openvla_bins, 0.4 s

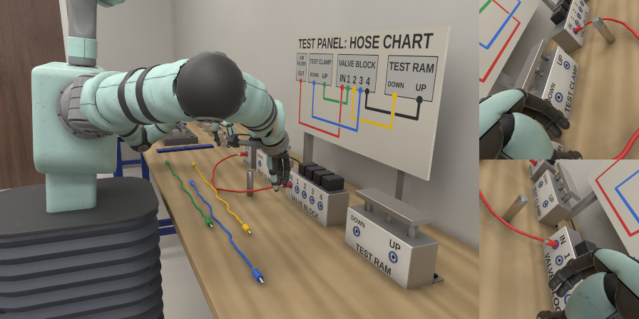R 94 58 928, 6 96 28, 44 -27 85, 26, tips 12 20 104, 20 59 105, 5 59 105. L -53 -55 1328, 4 95 31, -91 -9 41, 26, tips 13 -20 105, 20 -59 105, 5 -58 105. Base. Camera 411, 0 -96 -27

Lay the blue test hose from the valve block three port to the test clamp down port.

138 142 86 129 181 148 83 128 128 128 128 128 128 128 128 128 127 133 116 126 73 114 83 128 128 128 128 128 128 128 128 128 128 128 128
